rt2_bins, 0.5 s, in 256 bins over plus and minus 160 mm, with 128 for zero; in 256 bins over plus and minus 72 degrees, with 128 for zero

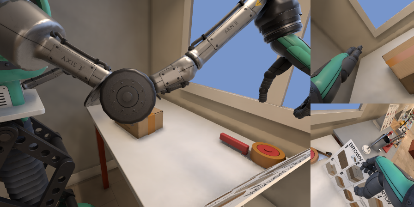R 459 -581 321, -4 19 -98, 19 -96 -19, 52, tips 15 13 124, 21 81 126, 4 80 126, -13 81 121, -28 83 109. L 398 234 200, 45 1 -89, -89 -5 -45, 30, tips 55 -104 74, 27 -143 96, 5 -154 102, -18 -145 97, -40 -123 85. Base. Camera 40 -648 435, 61 72 -34, 76 -64 1

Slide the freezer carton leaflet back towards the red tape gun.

0 89 79 116 139 129 92 117 128 128 128 128 128 128 128 128 128 128 128 128 128 128 128 128 128 128 128 128 128 176 128 128 128 128 128 128 128 128 128 128 128 128 128 128 128 128 128 128
